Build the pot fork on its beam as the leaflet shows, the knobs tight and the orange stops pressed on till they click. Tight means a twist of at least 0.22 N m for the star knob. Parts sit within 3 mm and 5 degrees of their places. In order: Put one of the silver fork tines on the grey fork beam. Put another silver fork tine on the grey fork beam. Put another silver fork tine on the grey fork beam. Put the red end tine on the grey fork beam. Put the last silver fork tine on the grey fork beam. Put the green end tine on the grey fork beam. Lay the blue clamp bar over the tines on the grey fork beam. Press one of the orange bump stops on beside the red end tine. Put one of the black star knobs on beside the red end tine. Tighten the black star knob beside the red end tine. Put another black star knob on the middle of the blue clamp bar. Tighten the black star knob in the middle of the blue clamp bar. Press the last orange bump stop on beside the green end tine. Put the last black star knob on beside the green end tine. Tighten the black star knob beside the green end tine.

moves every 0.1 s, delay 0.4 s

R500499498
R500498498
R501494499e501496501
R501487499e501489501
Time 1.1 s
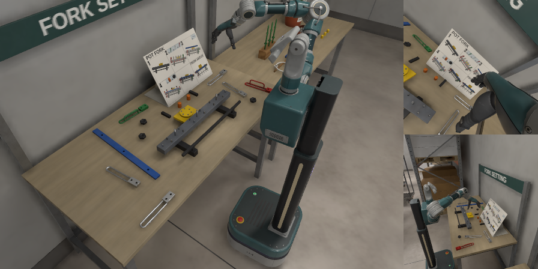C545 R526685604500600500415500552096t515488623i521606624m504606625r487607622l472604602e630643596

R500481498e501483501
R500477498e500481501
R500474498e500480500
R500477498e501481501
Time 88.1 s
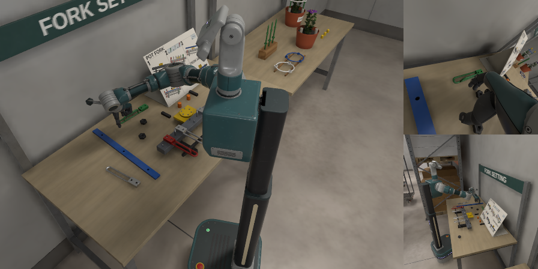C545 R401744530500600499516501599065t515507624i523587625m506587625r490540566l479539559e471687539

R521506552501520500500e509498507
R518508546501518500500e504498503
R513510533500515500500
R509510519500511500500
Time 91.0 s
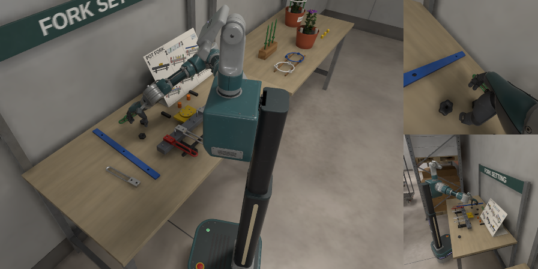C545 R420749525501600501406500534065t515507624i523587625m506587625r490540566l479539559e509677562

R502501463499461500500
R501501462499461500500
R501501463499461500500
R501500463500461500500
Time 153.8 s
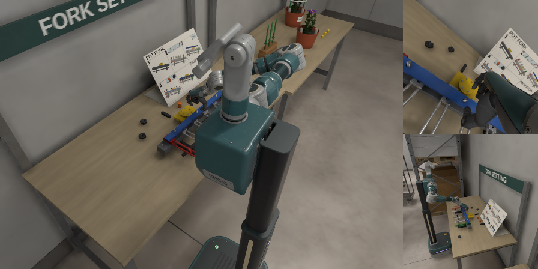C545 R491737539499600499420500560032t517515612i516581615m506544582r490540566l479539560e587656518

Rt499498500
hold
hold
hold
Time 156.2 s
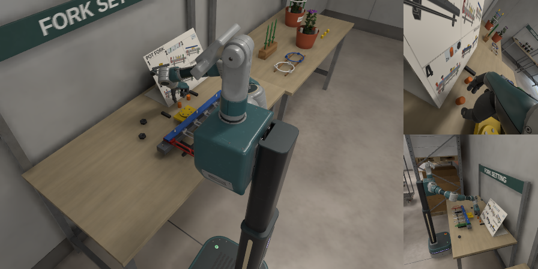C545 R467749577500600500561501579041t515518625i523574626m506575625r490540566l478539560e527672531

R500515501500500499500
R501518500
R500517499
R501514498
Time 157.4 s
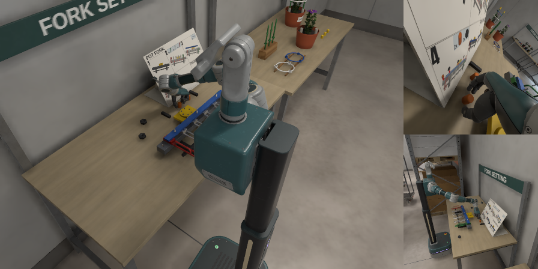C545 R467760577501600500561500579039t515519624i523574625m506574625r490540567l479539560e523678529

Rt500504500i500496500m500495500
Rt500504500i500496500m500495500
Rt500504500i500496500m500495500
Rt500504500i500496500m500495500
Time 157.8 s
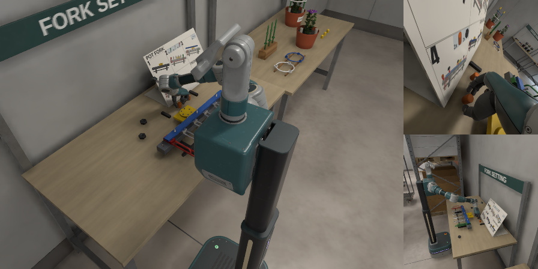C545 R467760577501600500561500579029t515524624i523569625m506568625r490540567l479539560e523678529

Rt500504500i500496500m500495500
Rt500499500i500496500m500499500
Rt500499500i500496500
Ri500495500
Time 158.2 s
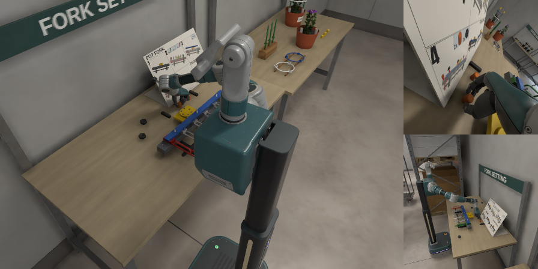C545 R467760577501600500561500579019t515529624i523564625m506562625r490540567l479539560e523678529

Rt500506499i500499500m500497499r500500499
Rt501513497i499497499m500494498r500500497l500500498
Rt501514496i499497498l500500497
Rt501514496i499495498m500493497r500500497
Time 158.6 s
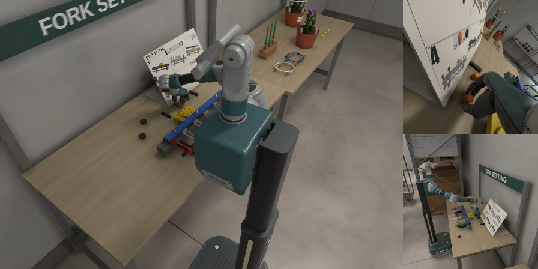C545 R467760577500600500561500579017t515528625i524560625m506561626r490540567l479539560e523678529

Rt501514496i499493498r500500497l501500497
R501495499t501513496r500500497
R501488499r500500497l501501498
R500481499r500500497l500500498e503489502
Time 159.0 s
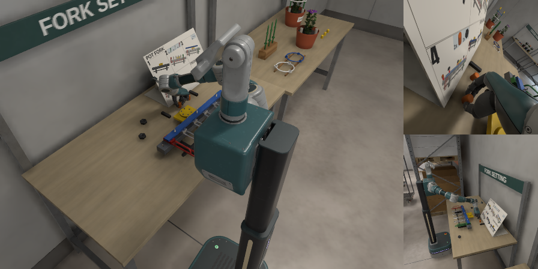C545 R467760577500600500561500579014t515531624i524561625m506560626r490540564l479539557e523678529

R500478499
R500481499r500501497l500500498
R501491498
hold
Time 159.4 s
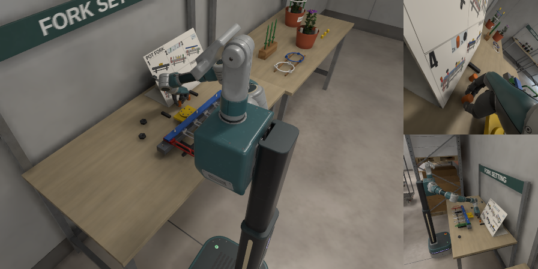C545 R467757578500600500561500579014t515531624i524560626m506560626r490540561l479540555e524677529

Rr499501499l500501499
hold
R500497495501496500500
R498493487501488500500r500501499l500501499
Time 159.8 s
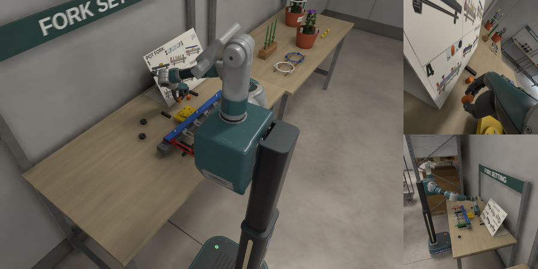C545 R467751577501600500561500579014t515531624i524560626m506560626r490541557l479540552e525673530

R497488478500479500500
R496483469500470500500
R496481464500464500500
R495480461500461500500t501514496i499493497m499492496r500501499e534485502
R494480460500461500500t501516495i499492497m499491496e533486500
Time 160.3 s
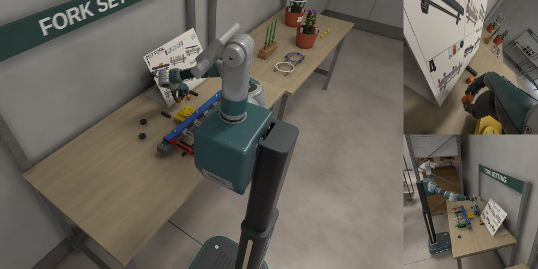C545 R467750576501600500554499584014t515531624i524560626m506560626r490542557l478541552e528672531

R494480460499461500500t502518494i498491496m499490495e531486499
R495480461499461500500t502519494
R495479462500460500500
R494478461500460500500m500491496
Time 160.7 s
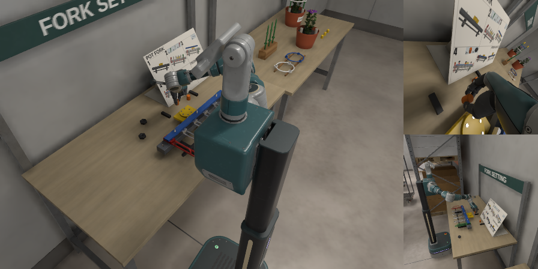C545 R465742562500600501508499600014t515531624i524560625m506560625r490542556l478541551e542667532

R494478460499460500500
R494479460499461500500
R494479460499461500500
R493479461499460500500
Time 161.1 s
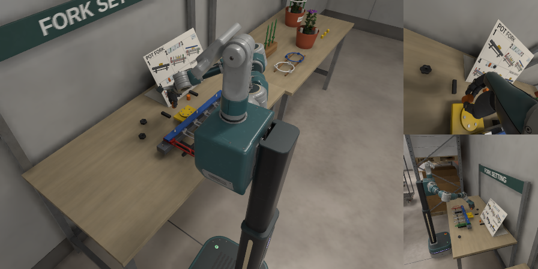C545 R462734545501600501452499588013t516531624i523560625m505559625r490543556l478541551e554662531

R493480461499460500500
R493480460499461500500
R493479460499461500500e491493503
R493479460499460500500e486493504
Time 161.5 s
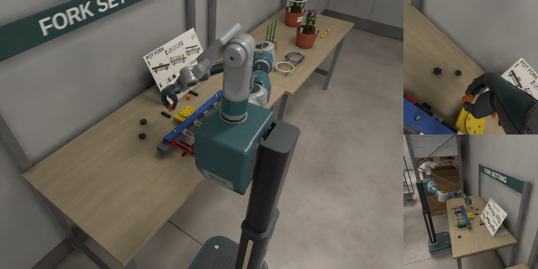C545 R460725529500600501412500547013t516531624i523560625m506559625r490543556l478541551e562659530

R493480461499460500500e480495505
R493483463499460500500e475498506
R494488467499460499500e471500506
R495495471499460499500e467501505
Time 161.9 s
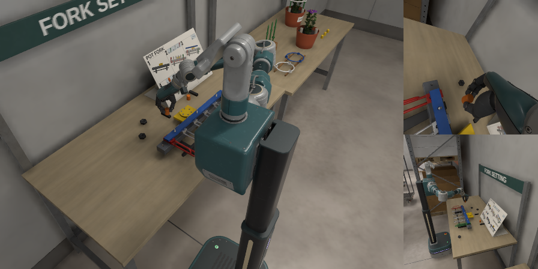C545 R457717513500600501400500490013t516531624i523560625m506559625r490543556l478541551e561657530

R496502475499460499500t500519494
R497510480499461499500
R497516485500461500500
R498522490500460500500
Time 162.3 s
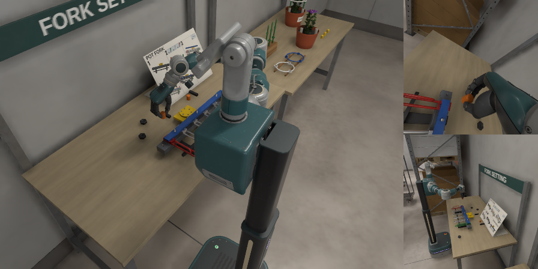C545 R455710498499600501423501437013t516531624i523560625m506559625r490543556l478541551e551656532

R500529495500460500500e462511496
R500533498500460500500
R500534498500460500500
R500533498501463499500
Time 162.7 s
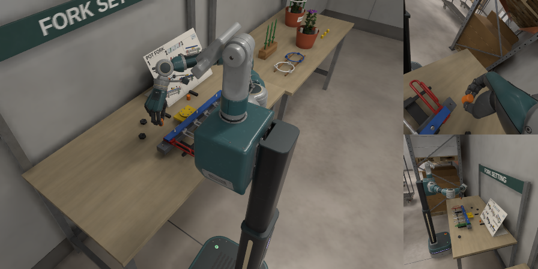C545 R453714490500600501470501405013t515531624i523560625m506559625r490543556l478541551e535659533

R501530498501468500500
R501524499501476500500e479508492
R500518499501486500500t501516495i499492498m500493497
R500512499t500513496i499494498m500494498
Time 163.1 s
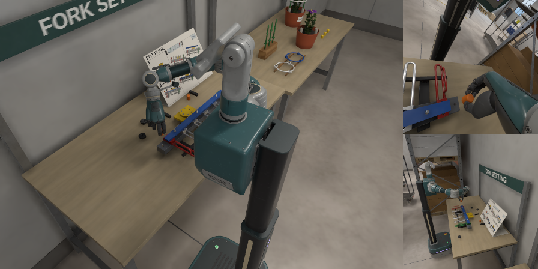C545 R453727489499600500528500404013t515531624i523560625m506559625r490543556l478541551e519665530

R501506499500499500500
hold
Rm500493497
hold
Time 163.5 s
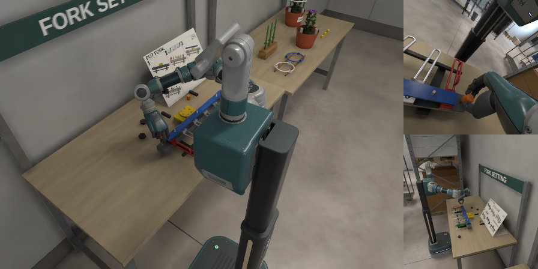C545 R453738488500600500560500420013t515531624i523560625m506559625r490543556l478541551e509669527

R499500498
R498502497
R498503497
hold
hold
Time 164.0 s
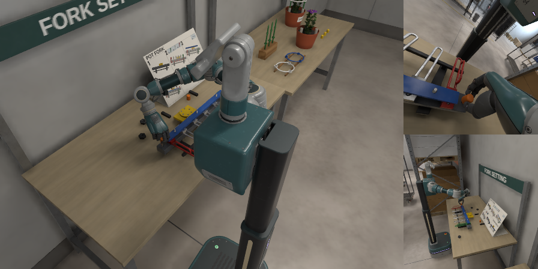C545 R453740489500600500561500421014t515531624i523560625m506560625r490543556l478541551e509670526

hold
R502501498
R502502498500499500500
R501504498
R500506498
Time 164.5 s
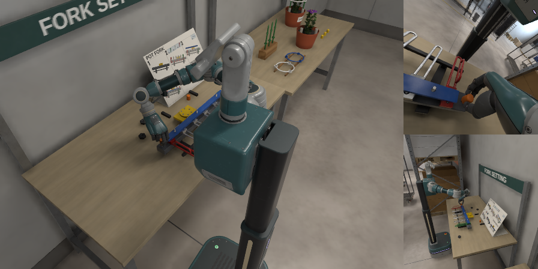C545 R452741488500600500561500421014t515531624i523560625m506560625r490543556l478541551e508670526

hold
R501502499
hold
hold
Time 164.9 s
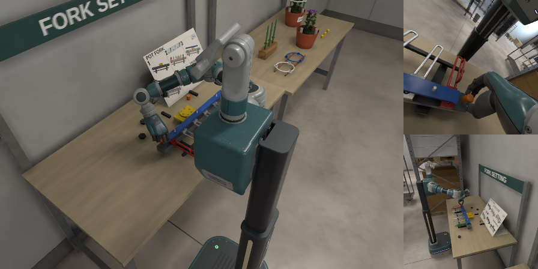C545 R452742488500600500562500421014t515531624i523560625m506560625r490543556l478541551e508671526

R501499498
Rt502513496
R501501498
R501503498t502515496i499493498m500492497
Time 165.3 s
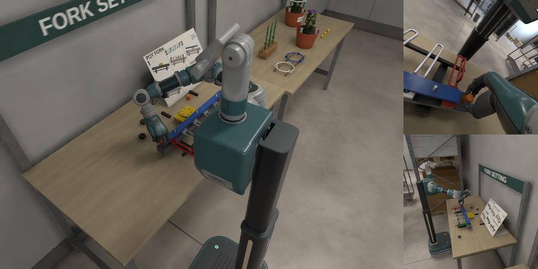C545 R452743488500600500562500421014t514531624i523560625m506559625r490543556l478541551e508672526

R501505499t501514496
R501506499t502516495m500492496
R501505499t502519494i499492497m500491496
Rt502520494
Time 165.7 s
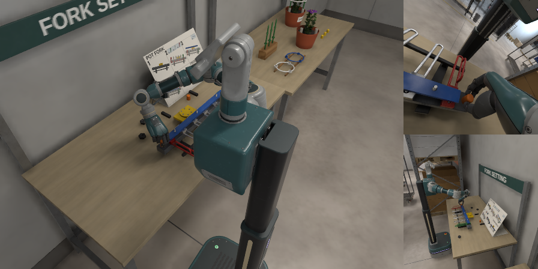C545 R452743488500600500561500421014t515531624i523560625m506559625r490543556l478541551e508672526

R501503498t502520493
hold
hold
R501499499
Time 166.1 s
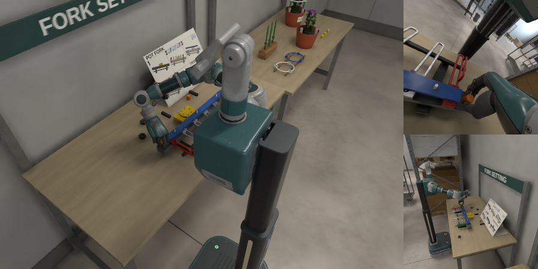C545 R452745488500600500561500421013t515530624i524559625m506558625r490543556l478541551e508673526

R501497499
R501497498
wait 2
R501498498
R501499499t502516495i498495498m499494497
R501500499t500505499i499498499m500498499
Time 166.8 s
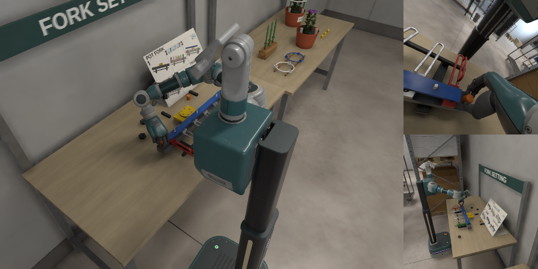C545 R452744488500600500562500421013t515530624i524559625m506558625r490543556l478541551e508673526

Rt500499500i500501500m500501500
Rt500499500i501501500
Rt500499500i501502500m500502500
Rt500498500i500503500m500503500
Rt500495500i500506500m500508500r500499501l500499501
Rt500489500i500512501m500515500r500499502l501498503
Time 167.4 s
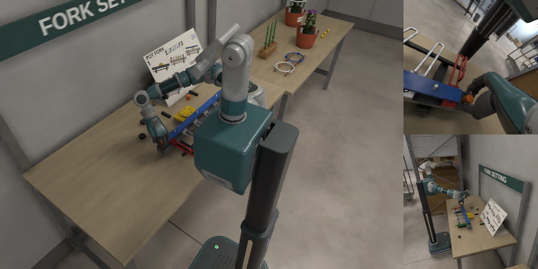C545 R452745488500600500562500421017t515528624i524560625m506559625r490543556l478541551e508673526

Rt500493500m500512500r500499505l501498505
R500499498r500499504
Ri499503500m500501500r500499507
Rl500500502
Rt500501500r500499504
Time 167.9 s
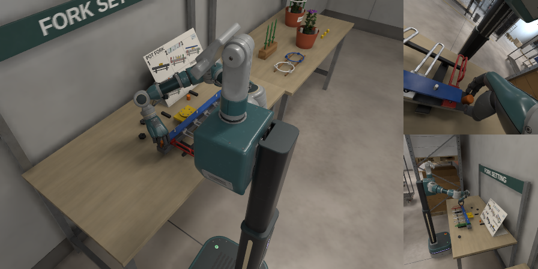C545 R453745488500600500562500421029t515523625i524566625m506568625r490542557l478540552e508673525

Rr500500502l500500502
hold
Rl500500502
hold
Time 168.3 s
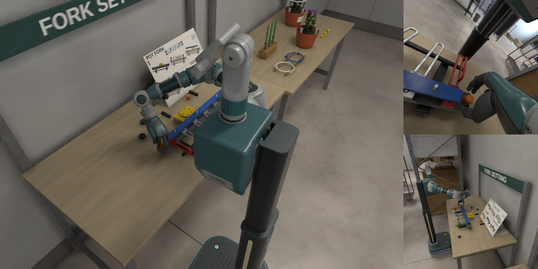C545 R453745488500600500562500421040t515519624i524574625m506574625r490541564l479539556e508673525

R500498499500501500500
R500489499500503500500
R500478499500507500500e507487505
R498469501500513500500
R494469505500518500500t500498500i500501500m500501500
R488481511500522500500
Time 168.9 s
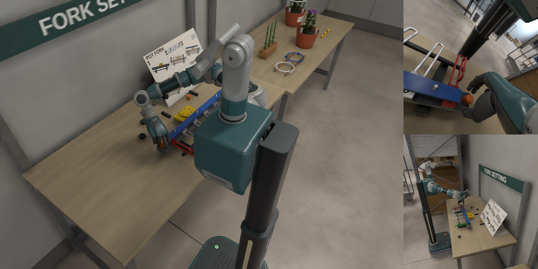C545 R452744488500600500561500421039t515520624i523574625m506574625r490541566l478539559e508673526

R481497518500525500500t500497500i500503500m500503500
R474513524500530500500
R469523530500534500500t500498500m500503500e498510498
R466527532500536500500t500498500i500502500e495512496
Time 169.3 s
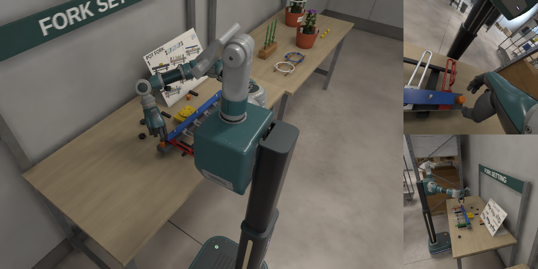C545 R451732490500600500543500410040t515519624i524574625m506574625r490541566l478539559e512667528

R465527531501536501500t500498500i500502500m500502500e493512496
R468525528501533501500t500498500i500503500m500502500
R473521525501528501500t500498500m500502500
R480515518501521501500
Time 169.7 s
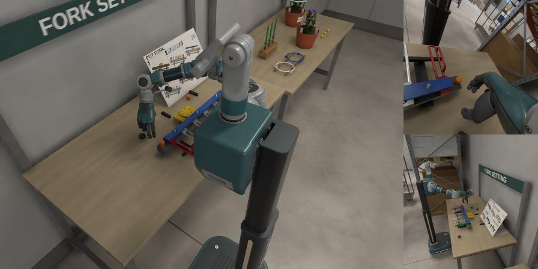C545 R439738502501600500499500400046t515517624i524577625m506578625r490541566l478539559e514669528

R487511511501515501500
R493505504
hold
R500499499
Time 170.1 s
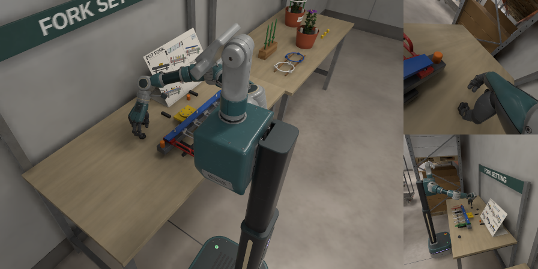C545 R426748514501600500455500411050t515514624i524580625m506580625r490541566l478539559e510675526

R501499499500500500500
hold
R500501499
R501508500
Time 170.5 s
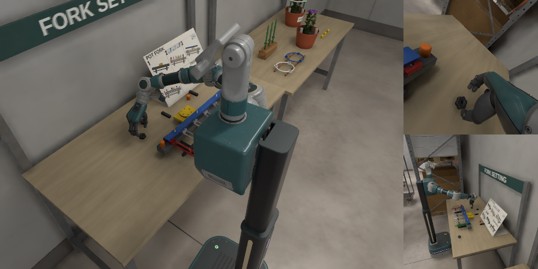C545 R423750516500600500447500415051t514514624i524580625m506580625r490541566l478539559e509676525

R501516500500499500500
R501519500
R501517499501499500500
R500514499e494506495
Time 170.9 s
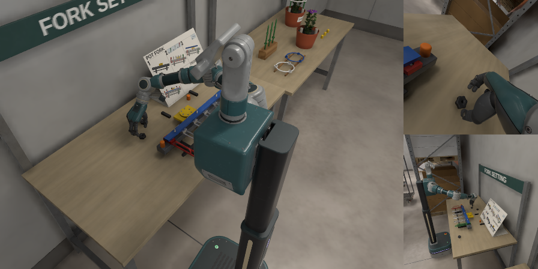C545 R423751516500600500447500415051t514514624i524580625m506580625r490541566l478539559e509677525

R501511499e494504496
R501506499
hold
hold
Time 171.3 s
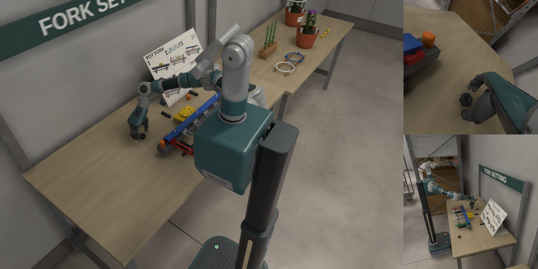C545 R424758517500600500448500415051t514514624i524580625m506580625r490541566l478539559e508681523

Rt501503500i500497500m500497500
Rt501506500i500495500m500495500
Ri500495500
Rt500505500i500495500m500495500
Rt500504500i500495500m500495500
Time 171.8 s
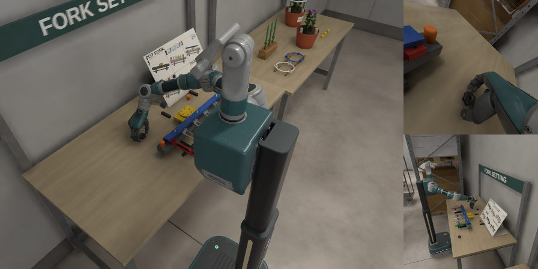C545 R424761517500600500448500415051t515514624i524580625m506580625r490541566l478539559e506682522

Rt500504500i500495500m500495500
Rt500504500i500495500m500495500
Rt500504500i500495500m500495500
Rt500504500i500495500m500495500
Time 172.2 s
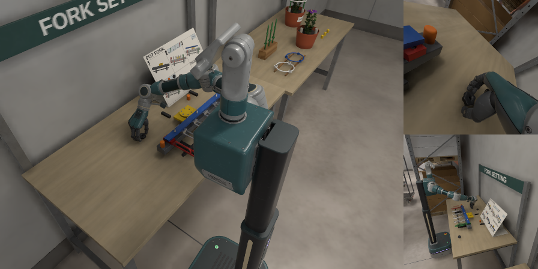C545 R424761517500600500448500415039t515520624i524574625m506574625r490541566l478539559e506681522

Rt500501500i500499500m500499500
Rt500507498i500498499m500498499r500500499
Rt501513497i499496498m500496498r500500497l501500497
Rt501515496i499493498m500494498
